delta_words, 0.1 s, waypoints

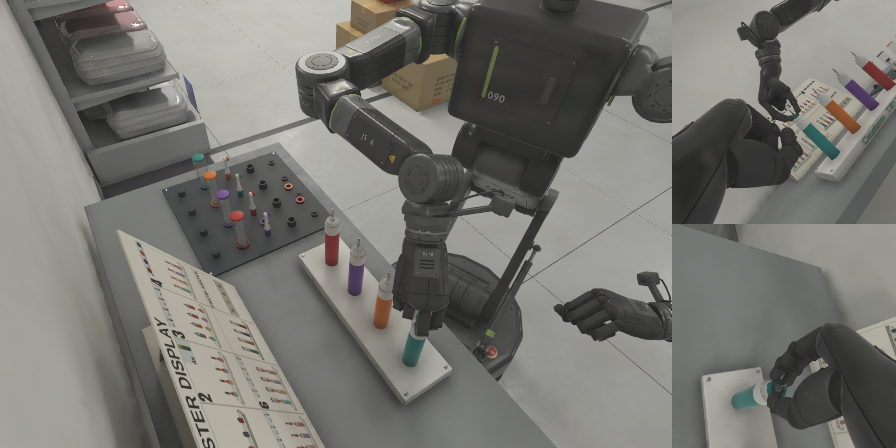R 150 576 360, 3 100 4, -11 4 -99, 13, tips 15 31 124, 24 58 125, 6 60 125, -10 43 57, -22 41 52. L 386 624 371, -79 61 -10, 62 77 -15, 0, tips 35 -65 102, 21 -42 64, 6 -40 64, -10 -38 59, -22 -37 55. Base. Camera 741, 1 72 70, 100 -2 0

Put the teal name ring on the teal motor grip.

R down 2 tipnear 1 close 12t501508498i500496499m500497499r500500500l501499501 L right 0 tipaway 0t500500499m500500500r500500500l500500500 B500500500
